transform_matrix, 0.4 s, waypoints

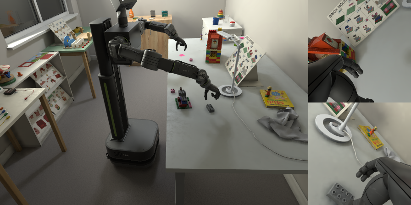R 646 -238 826, -2 0 -100, 95 32 -2, 48, tips 13 9 105, 20 69 105, 5 70 105, -8 34 55, -18 33 50. L 402 402 907, 0 0 -100, -98 -18 0, 52, tips 13 -7 104, 20 -71 105, 6 -72 105, -8 -34 55, -18 -33 50. Base. Camera 554 -1363 1527, -20 81 -55, 98 20 -6
right matrix: -0.320 0.947 -0.019 0.646 0.948 0.320 0.000 -0.238 0.006 -0.018 -1.000 0.826; gripper: 0.048; thumb: 0.013 0.009 0.105; index: 0.020 0.069 0.105; middle: 0.005 0.070 0.105; ring: -0.008 0.034 0.055; little: -0.018 0.033 0.050
left matrix: 0.176 -0.984 0.001 0.402 -0.984 -0.176 0.002 0.402 -0.002 -0.001 -1.000 0.907; gripper: 0.052; thumb: 0.013 -0.007 0.104; index: 0.020 -0.071 0.105; middle: 0.006 -0.072 0.105; ring: -0.008 -0.034 0.055; little: -0.018 -0.033 0.050
base: 0.000 0.000 0.000

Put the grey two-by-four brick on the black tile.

right matrix: -0.316 0.949 0.004 0.650 0.949 0.316 -0.004 -0.241 -0.005 0.003 -1.000 0.760; thumb: 0.013 0.009 0.104; ring: -0.008 0.034 0.054; little: -0.018 0.033 0.049
left matrix: 0.176 -0.984 0.001 0.402 -0.984 -0.176 0.001 0.402 -0.001 -0.001 -1.000 0.907; thumb: 0.013 -0.007 0.105; index: 0.020 -0.072 0.105
base: 0.000 0.000 0.001
